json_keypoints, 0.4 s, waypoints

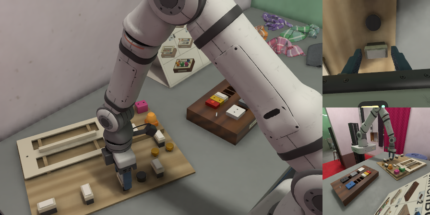R 509 133 48, 0 0 -100, -96 27 0, 59. Base. Camera -36 465 788, 59 -51 -62, -66 -75 -1
{"arm": {"points": [509.7, 133.5, 167.6, 547.5, 122.5, 47.6, 471.5, 144.1, 47.7]}, "base": [0.0, 0.0, 0.000]}

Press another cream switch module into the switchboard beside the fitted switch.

{"arm": {"points": [509.9, 133.3, 167.2, 534.3, 126.3, 47.1, 484.2, 140.0, 47.3]}, "base": [-0.5, 0.0, 0.000]}
